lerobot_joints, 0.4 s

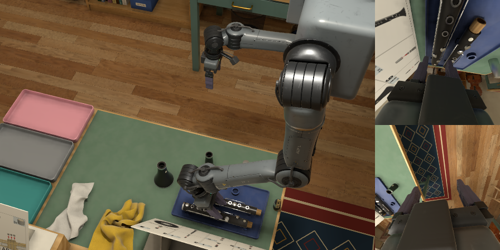R joints -7 0 1 97 -23 -90 23, 385 -219 209, 0 0 -100, 0 -100 0, 94. L joints -10 0 4 73 -6 -94 3, 218 266 80, -51 -1 -86, 2 -100 0, 45. Torso joints 744. Base. Camera 53 967 1592, 21 -55 -81, -95 -31 -4
{"right_j1.pos": -7.0, "right_j2.pos": -0.2, "right_j3.pos": 0.7, "right_j4.pos": 97.4, "right_j5.pos": -23.4, "right_j6.pos": -90.4, "right_j7.pos": 22.7, "right_grip.pos": 100, "left_j1.pos": -9.6, "left_j2.pos": 0.5, "left_j3.pos": 4.0, "left_j4.pos": 73.4, "left_j5.pos": -6.0, "left_j6.pos": -94.3, "left_j7.pos": 2.7, "left_grip.pos": 48, "t1.pos": 744.2, "forward.pos": 0.0, "left.pos": 0.0, "turn_left.pos": 0.0}

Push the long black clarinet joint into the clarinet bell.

{"right_j1.pos": -6.9, "right_j2.pos": -0.2, "right_j3.pos": 0.8, "right_j4.pos": 97.4, "right_j5.pos": -23.4, "right_j6.pos": -90.4, "right_j7.pos": 22.7, "right_grip.pos": 100, "left_j1.pos": -2.1, "left_j2.pos": 1.4, "left_j3.pos": 2.7, "left_j4.pos": 55.9, "left_j5.pos": -5.3, "left_j6.pos": -86.9, "left_j7.pos": 2.8, "left_grip.pos": 48, "t1.pos": 744.2, "forward.pos": 0.0, "left.pos": 0.0, "turn_left.pos": 0.0}
